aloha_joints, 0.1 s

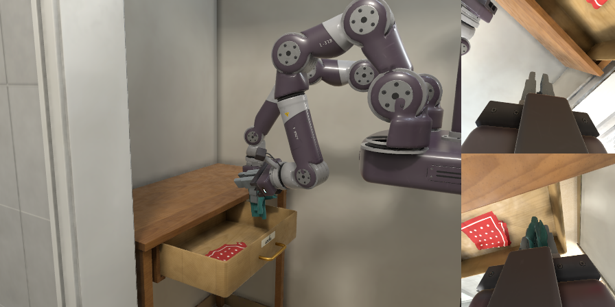R joints -13 73 -1 76 -5 34 22, 532 -95 814, -2 -6 -100, -9 -99 6, 20. L joints 4 25 73 99 -15 -93 -153, 444 158 946, 95 -19 -25, 4 86 -51, 13. Torso joints 761. Base. Camera -60 1017 1203, 52 -83 -18, -85 -53 0
[0.067, 0.435, 1.276, 1.736, -0.259, -1.615, -2.665, 0.14, -0.220, 1.266, -0.014, 1.329, -0.092, 0.594, 0.384, 0.21, 0.761, 0.000, 0.000, 0.000]

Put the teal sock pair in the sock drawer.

[0.068, 0.435, 1.277, 1.736, -0.260, -1.617, -2.665, 0.14, -0.214, 1.359, 0.009, 1.267, -0.158, 0.540, 0.377, 0.12, 0.761, 0.000, 0.000, 0.000]
